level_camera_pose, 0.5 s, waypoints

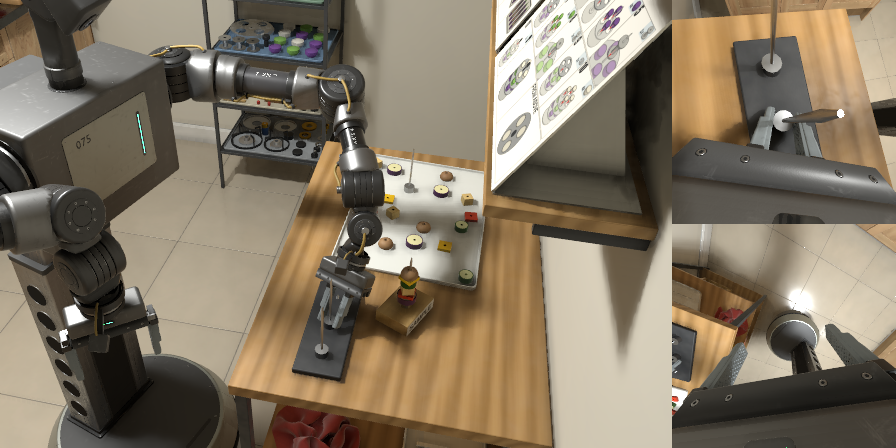R -324 830 666, 0 100 0, -89 0 -45, 110. L 16 1018 931, -31 84 -45, -83 0 56, 27. Base. Camera 1053, 2 63 77, 100 -3 0
R419707417500600500411500455110 L504755483469584455417500556027 B500500500

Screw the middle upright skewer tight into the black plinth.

L504754483469584455418500557043 B500500501
